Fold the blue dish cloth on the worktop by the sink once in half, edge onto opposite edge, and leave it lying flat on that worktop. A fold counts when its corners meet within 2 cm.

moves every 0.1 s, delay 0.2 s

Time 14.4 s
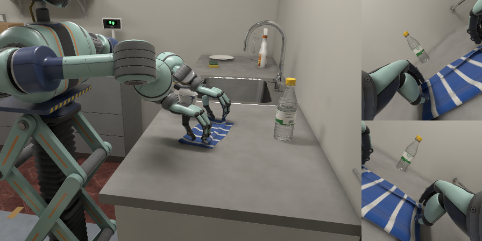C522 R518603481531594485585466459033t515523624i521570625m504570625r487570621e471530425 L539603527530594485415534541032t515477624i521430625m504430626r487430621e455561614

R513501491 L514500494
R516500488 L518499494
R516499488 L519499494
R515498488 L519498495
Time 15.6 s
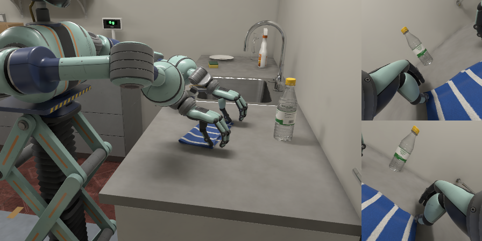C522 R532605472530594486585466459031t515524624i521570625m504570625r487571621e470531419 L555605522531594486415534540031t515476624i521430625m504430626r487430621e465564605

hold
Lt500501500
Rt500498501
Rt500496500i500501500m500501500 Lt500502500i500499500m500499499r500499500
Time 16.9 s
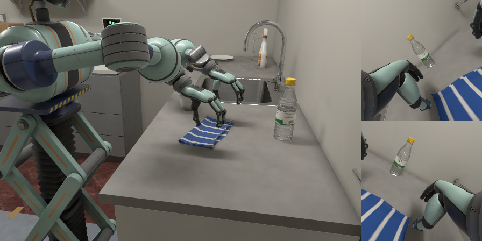C522 R522585477518598492588480457070t515505624i521589625m504589625r487590622e467517415 L544585527518598492412520543070t515496624i521411625m504411625r487410622e463551610

R466482517502500506500t500490499i500509500m500511500r500509500 L465481516503500505500t500510499i500490499m500489500r500489500
R470487515t500493499i500507499m500508500r500508500 L470486513501500504500t501507499i500493499m500492500
R476490512501500502500 L477490511r500495500
R485494508 L486494508500500501500
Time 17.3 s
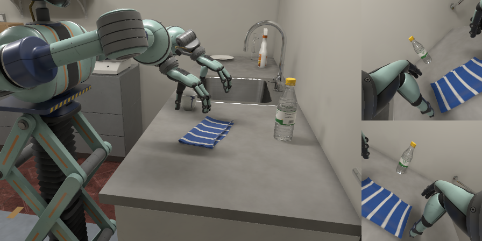C522 R508576484509600496589490456096t515491624i521603625m504603625r487603622e466512418 L530577533509599496410510543096t515510624i521396625m504397626r487396622e456546616

L493497504t500501500
L498499500
hold
hold
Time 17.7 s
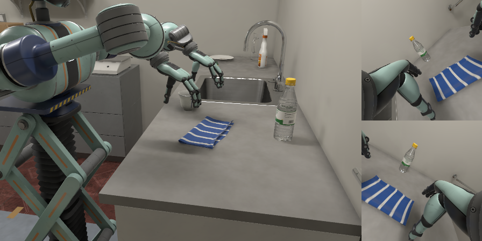C522 R503575487508600496590491456096t515488623i521606624m504606625r487607622e466511419 L525575536508600496410509543096t515512623i521396625m504394626r487393622e453545618

hold
R498498501
L498498500
R498498501 L498498500
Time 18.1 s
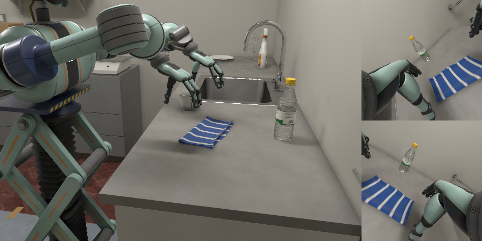C522 R503575486508600496590491456096t515488623i521606624m504606625r487607622e466511419 L525575536508600496410509543096t515512623i521396625m504394626r487393622e453545618

hold
hold
hold
hold
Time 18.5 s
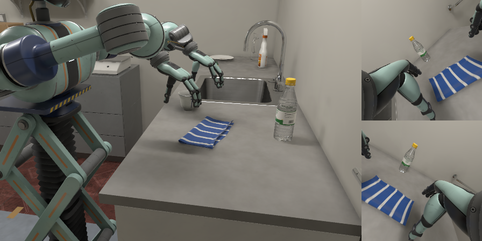C522 R503574487508600496590491456096t515488623i521606624m504606625r487607622e466511419 L525575536508600496410509543096t515512623i521396625m504394626r487393622e453544618

hold
hold
hold
hold
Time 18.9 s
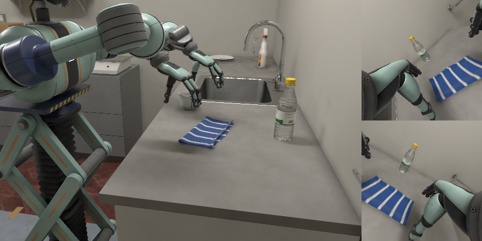C522 R503574487508600496590491456096t515488623i521606624m504606625r487607622e466511419 L525575536508600496410509543096t515512623i521396625m504394626r487393622e453544618

hold
hold
hold
hold
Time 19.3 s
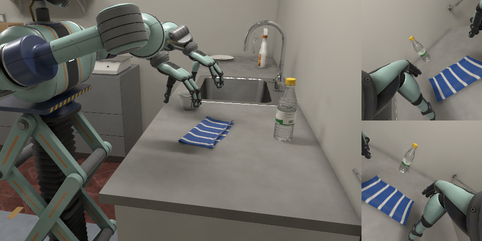C522 R503574487508600496590491456096t515488623i521606624m504606625r487607622e466511419 L525575536508600496410509543096t515512623i521396625m504394626r487393622e453544618

done
